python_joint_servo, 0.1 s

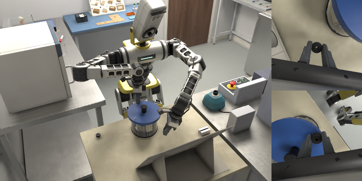R joints 112 44 -100 132 -74 83 -160, 299 -128 151, 0 0 -100, -92 39 0, 25. L joints 99 0 -116 52 133 -69 104, 517 -54 78, -15 -30 -94, -89 46 0, 25. Torso joints 409. Base. Camera 1375 -503 1061, -76 26 -59, 34 94 -3
right.servo_j([1.960, 0.764, -1.745, 2.312, -1.295, 1.456, -2.800])
right.gripper.move(0.025)
left.servo_j([1.721, -0.004, -2.023, 0.909, 2.324, -1.213, 1.813])
left.gripper.move(0.025)
torso.move(0.409)
base.move(0.000, 0.000, 0.000)

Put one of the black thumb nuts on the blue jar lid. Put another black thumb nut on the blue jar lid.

right.servo_j([2.012, 0.755, -1.802, 2.311, -1.279, 1.419, -2.329])
right.gripper.move(0.019)
left.servo_j([1.724, -0.004, -2.021, 0.908, 2.326, -1.217, 1.814])
left.gripper.move(0.020)
torso.move(0.407)
